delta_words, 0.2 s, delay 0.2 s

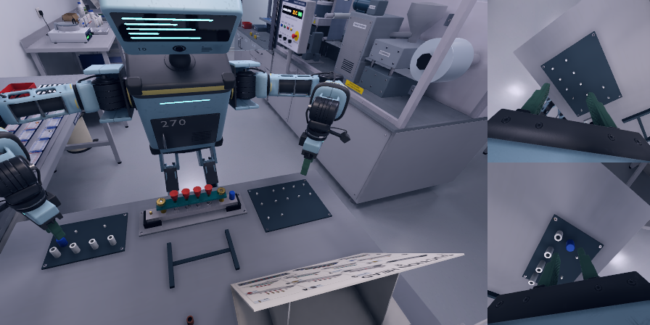R -492 582 376, 0 100 1, -88 0 47, 34. L 250 505 619, 0 100 0, -45 0 -89, 70. Base. Camera 657, 4 63 77, 100 -6 0

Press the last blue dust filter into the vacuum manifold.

R left 3 down 7 near 1 ccw 1 L right 1 B500500500
